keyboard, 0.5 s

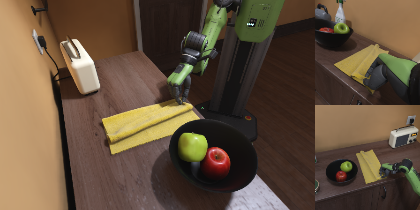R 81 462 543, 11 96 -26, -80 -7 -59, 0, tips 16 39 123, 17 55 124, 6 44 65, -10 42 57. Camera 484, -1 66 75, 100 2 0

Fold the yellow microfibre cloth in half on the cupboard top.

> d4 r27 s7 i4 q4 thumb 0 1 -1 index 1 -2 -1
